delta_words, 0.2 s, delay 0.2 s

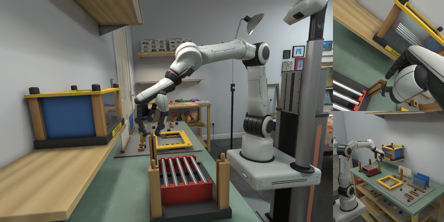R -64 173 569, -5 100 -1, -100 -5 -6, 10, tips 21 44 177, 22 89 178, 9 62 103, -14 57 93, -30 55 84. Base. Camera 342, -1 18 98, 100 5 0

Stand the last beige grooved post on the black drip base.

R up 8t500499500i499499500m500500503r500500501l501500501 B500500500
